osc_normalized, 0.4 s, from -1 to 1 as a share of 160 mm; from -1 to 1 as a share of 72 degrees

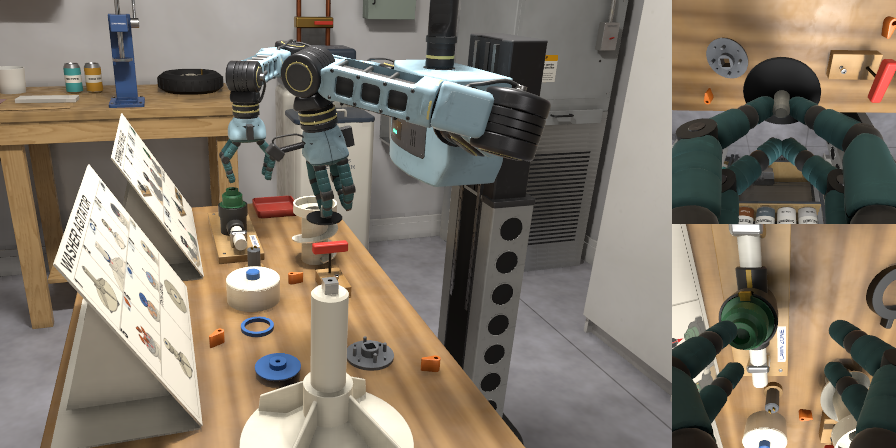R 455 -121 158, -1 0 -100, -100 -2 1, 66, tips 19 -42 131, 19 41 131, -19 41 131, -19 -41 131. L 372 319 230, -21 0 -98, 0 -100 0, 7, tips 19 10 130, 19 -14 131, -19 -7 130, -19 4 130. Base. Camera 636 1230 568, -26 -89 -37, -96 27 2

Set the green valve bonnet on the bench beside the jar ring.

[0.177, 0.001, -0.053, 0.001, 0.004, 0.000, -0.20, 0.000, 0.000, 0.000, 0.000, 0.000, 0.000, 0.000, 0.000, 0.000, 0.000, 0.000, 0.000, 0.000, 0.000, 0.000, 0.000, 0.000, 0.000, 1.00, 0.000, 0.000, 0.000, 0.000, 0.000, 0.000, 0.000, 0.000, 0.000, 0.000, 0.000, 0.000, 0.000, 0.000, 0.000]
